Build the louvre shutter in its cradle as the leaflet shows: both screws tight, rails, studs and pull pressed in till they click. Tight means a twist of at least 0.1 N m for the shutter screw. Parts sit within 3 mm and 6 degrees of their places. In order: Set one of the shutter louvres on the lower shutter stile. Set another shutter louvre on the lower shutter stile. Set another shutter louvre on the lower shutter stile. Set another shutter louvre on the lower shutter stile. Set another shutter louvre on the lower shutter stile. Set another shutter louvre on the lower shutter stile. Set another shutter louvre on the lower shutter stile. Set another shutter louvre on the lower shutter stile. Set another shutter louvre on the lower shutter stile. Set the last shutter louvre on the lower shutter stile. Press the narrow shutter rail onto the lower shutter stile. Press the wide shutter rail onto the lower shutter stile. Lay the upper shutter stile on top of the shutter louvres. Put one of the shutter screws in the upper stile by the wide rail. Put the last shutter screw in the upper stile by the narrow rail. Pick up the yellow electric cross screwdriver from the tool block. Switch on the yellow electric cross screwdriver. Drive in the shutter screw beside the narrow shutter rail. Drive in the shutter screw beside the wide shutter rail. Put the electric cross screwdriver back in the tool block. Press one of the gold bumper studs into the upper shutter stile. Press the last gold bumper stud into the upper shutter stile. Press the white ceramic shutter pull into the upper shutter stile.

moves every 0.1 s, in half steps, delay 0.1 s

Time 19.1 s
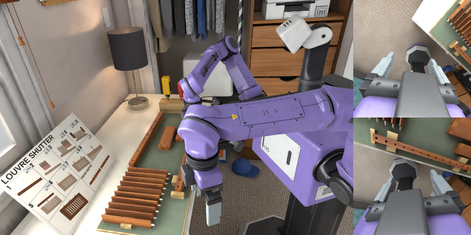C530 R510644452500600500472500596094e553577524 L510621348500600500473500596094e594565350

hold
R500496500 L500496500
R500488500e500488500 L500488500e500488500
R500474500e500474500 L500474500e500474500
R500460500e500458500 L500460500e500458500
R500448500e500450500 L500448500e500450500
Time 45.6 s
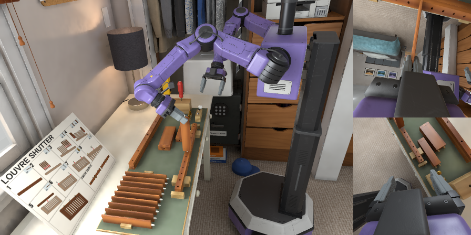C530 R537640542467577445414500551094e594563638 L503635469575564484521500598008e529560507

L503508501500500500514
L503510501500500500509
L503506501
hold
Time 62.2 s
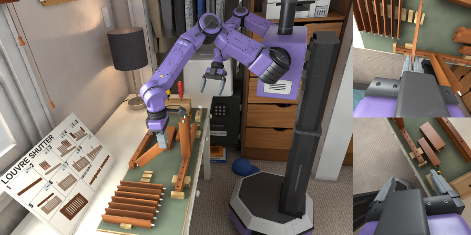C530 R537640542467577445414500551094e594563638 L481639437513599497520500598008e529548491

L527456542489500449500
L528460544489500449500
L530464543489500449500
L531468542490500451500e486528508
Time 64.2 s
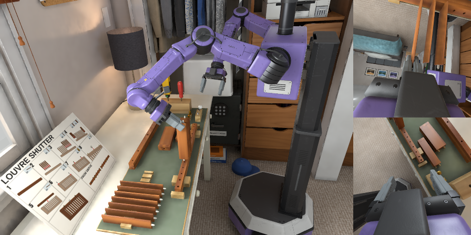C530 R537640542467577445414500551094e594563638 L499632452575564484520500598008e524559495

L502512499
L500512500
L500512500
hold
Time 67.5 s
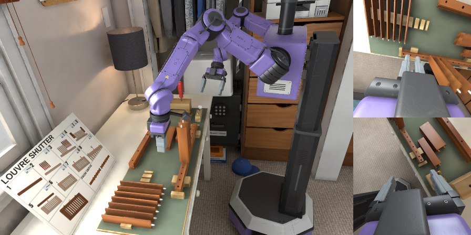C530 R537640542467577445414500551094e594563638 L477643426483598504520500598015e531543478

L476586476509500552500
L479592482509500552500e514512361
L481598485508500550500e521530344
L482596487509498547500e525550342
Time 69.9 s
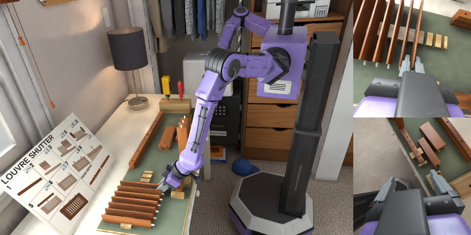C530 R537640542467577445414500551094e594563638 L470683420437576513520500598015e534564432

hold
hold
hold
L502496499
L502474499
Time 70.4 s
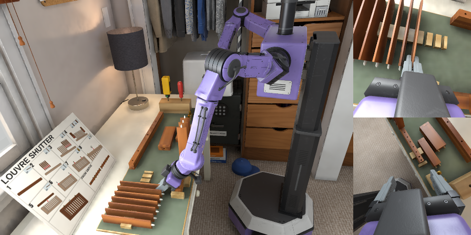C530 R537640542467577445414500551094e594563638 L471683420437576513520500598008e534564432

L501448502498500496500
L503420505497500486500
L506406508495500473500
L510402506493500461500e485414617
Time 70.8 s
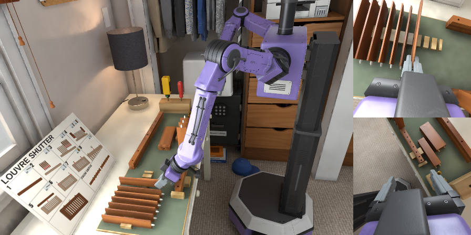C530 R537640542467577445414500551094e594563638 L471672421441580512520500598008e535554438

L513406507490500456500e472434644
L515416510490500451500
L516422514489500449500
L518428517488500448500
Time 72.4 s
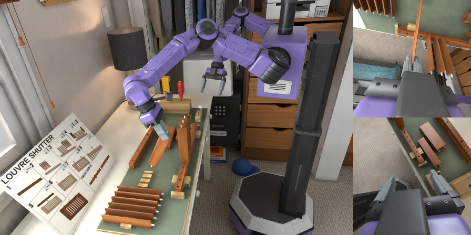C530 R537640542467577445414500551094e594563638 L485631438546588490521501598008e525553487

L538480529491500448500e481538503
L542490523490500451500
L546500519492500455500
L549514510493500465500
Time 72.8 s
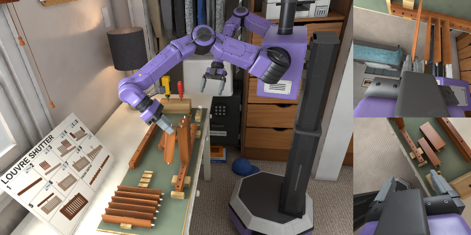C530 R537640542467577445414500551094e594563638 L491629442568572485521501598008e523559488

L546524505495500478500
L532522501
L518512500500500496500
hold
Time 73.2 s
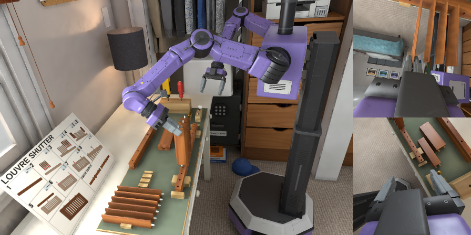C530 R537640542467577445414500551094e594563638 L497632443575564484521500598008e522561489

hold
hold
L500502500
L500506500499500503500
L500510500
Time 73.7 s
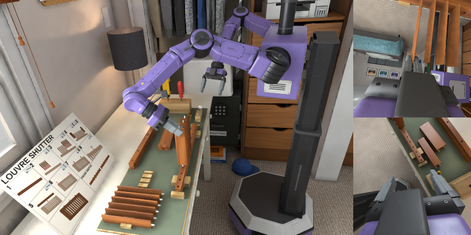C530 R537640542467577445414500551094e594563638 L497632443575564484521500598008e522561489

L501512502
L503512501
L502512499
L500508500
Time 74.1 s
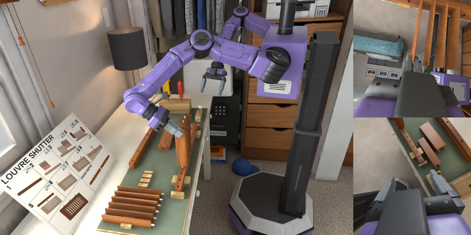C530 R537640542467577445414500551094e594563638 L498635443575565484521500598008e522562490

hold
L500502500
hold
hold
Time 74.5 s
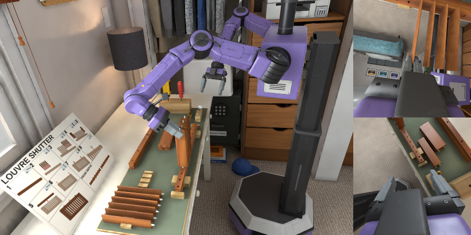C530 R537640542467577445414500551094e594563638 L498635443575565484521500598008e522562489

hold
L500506500
L500510500500500500514
L500510500500500500509
hold
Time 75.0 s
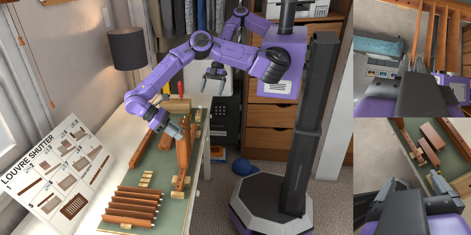C530 R537640542467577445414500551094e594563638 L498636443575565484521500598017e521563489

hold
L498496501501500502500
L484478504502500508500
L467458506503500514500
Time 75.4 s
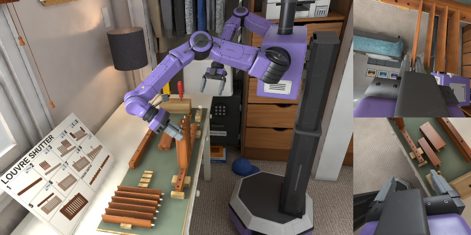C530 R537640542467577445414500551094e594563638 L497636443574565484521500598017e522562489

L448438505504500525503
L437430502507500535500e518454488
L444452484509500543496e519456490
L457482466509500547500e519462492
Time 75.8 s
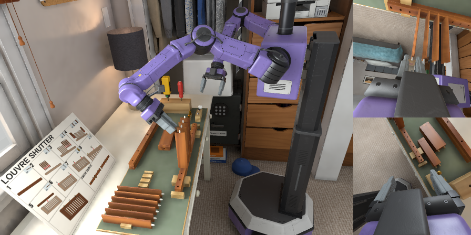C530 R537640542467577445414500551094e594563638 L488626443562578487521500598015e524555487

L472512451510500549500e516466492
L477524444510500549500e515468490
L478528441510500549500
L478530441509500552500
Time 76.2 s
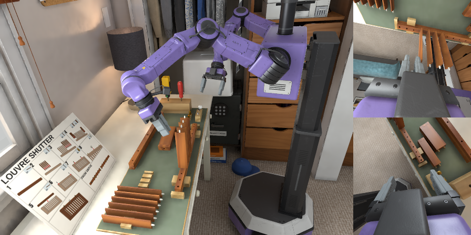C530 R537640542467577445414500551094e594563638 L483629435538592492520500598016e527550485

L477532444509500552500
L478534446509500552500
L478538450510500549500
L479544452510500549500e511480458
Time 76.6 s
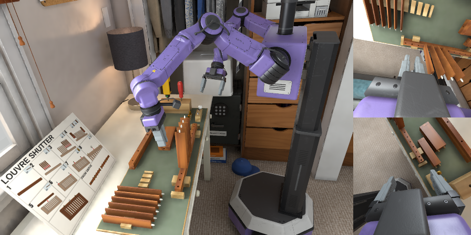C530 R537640542467577445414500551094e594563638 L479635425507600499521500598016e529545480

L477552458510500549500e510484451
L478558462509500552500e511486440
L478566467509498552500
L478574471509498552500
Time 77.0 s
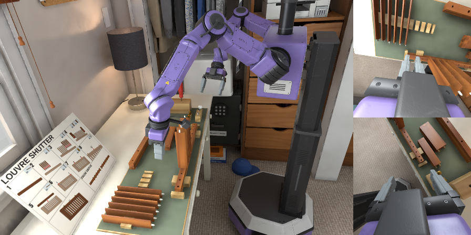C530 R537640542467577445414500551094e594563638 L475645418478597504520500598016e531543470

L477584478511500551500
L477592483511500551500e529520358
L477596487511500551500
L480596488510498549500
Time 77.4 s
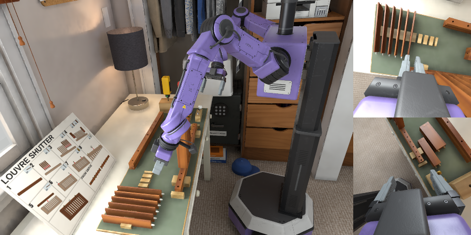C530 R537640542467577445414500551094e594563638 L472658415455589510521500598016e535545449

L485582492508498541500
L488566495505498531500
L491538500504500520500
L494518501
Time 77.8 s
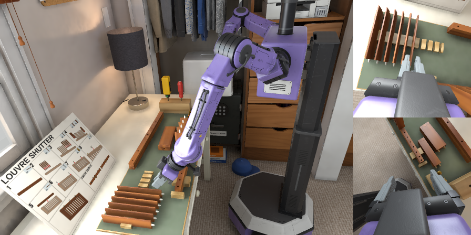C530 R537640542467577445414500551094e594563638 L470670414437577513520500598016e543556428

hold
hold
hold
L500500500
L500508500
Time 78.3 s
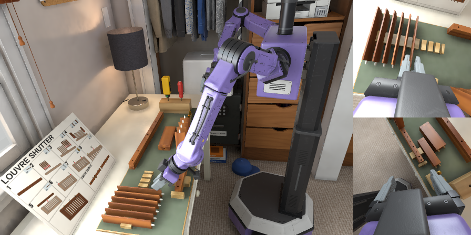C530 R537640542467577445414500551094e594563638 L469670414437576513520500598016e543557426

L500524500
L500540500499500498500
L499548498
L502550499
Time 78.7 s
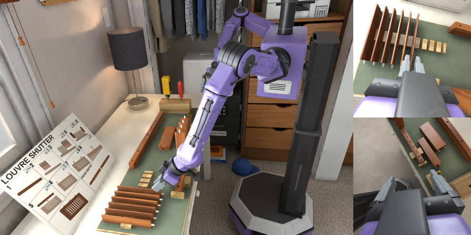C530 R537640542467577445414500551094e594563638 L469674414437576513520500598016e543561424

L502546499
L502536499
L500522500
hold
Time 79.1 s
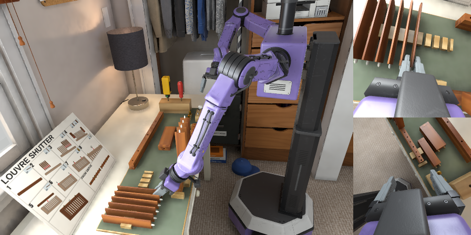C530 R537640542467577445414500551094e594563638 L469682414437577513520500598016e543567422

hold
L500500500
hold
L500500500500500500485
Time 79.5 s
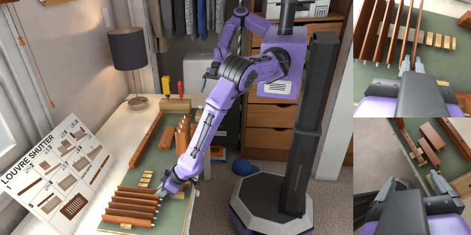C530 R537640542467577445414500551094e594563638 L469683414437577513520500598013e543568421

hold
hold
hold
L500486500
L500462500
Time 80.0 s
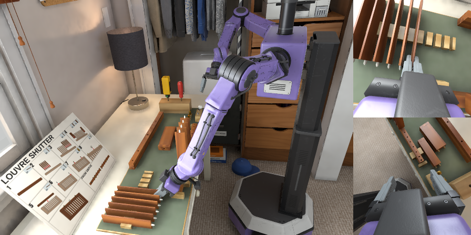C530 R537640542467577445414500551094e594563638 L469682414437577513520500598008e543567422

L501432502498500492500
L505410504496500480500
L508402507494500467500e449400629
L511404508491500457500
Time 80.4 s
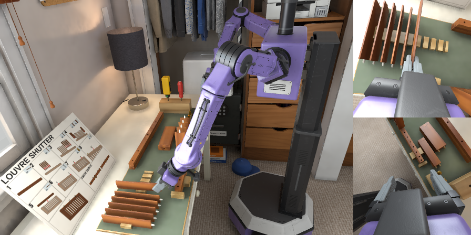C530 R537640542467577445414500551094e594563638 L470670414444582512520500598008e539554432

L514414513490500451500
L515420515489500449500
L518426517489500449500
L521430518489500449500
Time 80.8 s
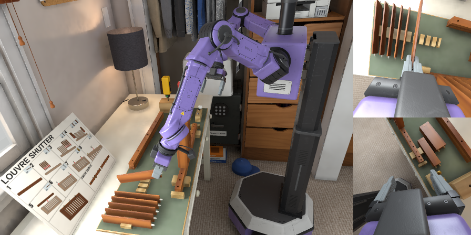C530 R537640542467577445414500551094e594563638 L472656416468594506520500598008e531546458

L522432520489500449500
L523436522489498449500
L522440525489500449500e483520566
L523444526489500449500e483524554
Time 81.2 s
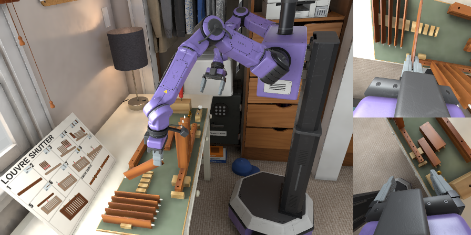C530 R537640542467577445414500551094e594563638 L476645419495600500520501598008e528547472

L524448528489500449500
L525450530489500449500
L527454533489500449500
L526458536489500449500
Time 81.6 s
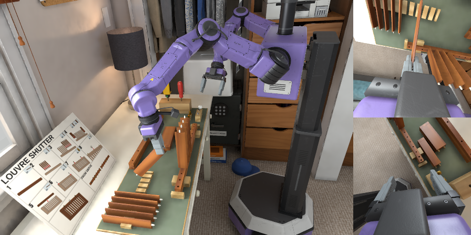C530 R537640542467577445414500551094e594563638 L480635425526596494520501598008e525551478

L528462535489500449500
L529466534491500448500
L533472532492500450500
L537478528490500451500
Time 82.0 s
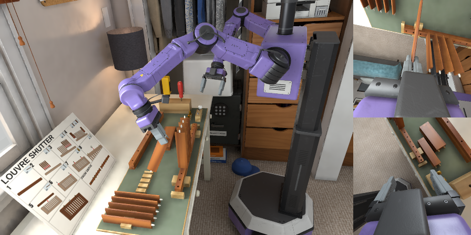C530 R537640542467577445414500551094e594563638 L484630430549586489521501598008e523555480

L542486523490500451500
L544494519490500451500e483542507
L546506514492498459500e485540510
L546520505494498472500
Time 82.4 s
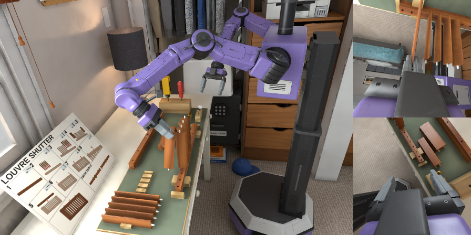C530 R537640542467577445414500551094e594563638 L492629434572568484520501598008e521561481

L538524500
L524518499499500494500
hold
hold
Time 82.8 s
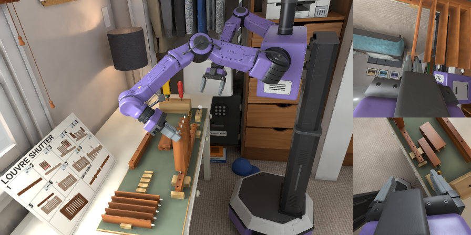C530 R537640542467577445414500551094e594563638 L496632434575564484520501598008e520563483

hold
hold
hold
L502502504
L503506505
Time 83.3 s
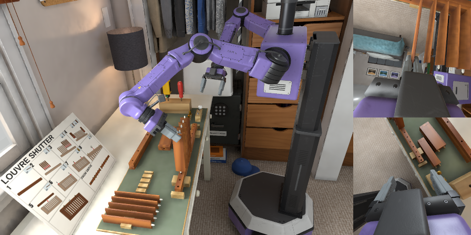C530 R537640542467577445414500551094e594563638 L496632434575564484520501598008e520563483

L503510505
L501512502
L500512500
L500512500
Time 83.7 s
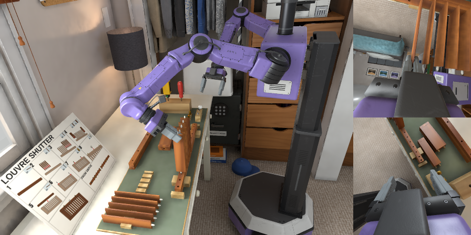C530 R537640542467577445414500551094e594563638 L496634434575564484520501598008e520564483

hold
L500504500
hold
hold
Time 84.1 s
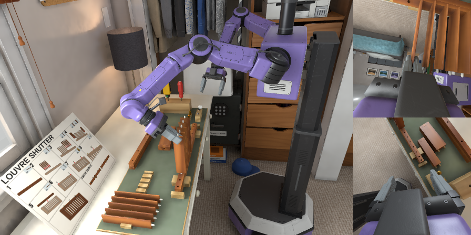C530 R537640542467577445414500551094e594563638 L496635434575564484520501598008e520565483

L499504498
L499508498500500500514
L499508498500500500509
hold
hold
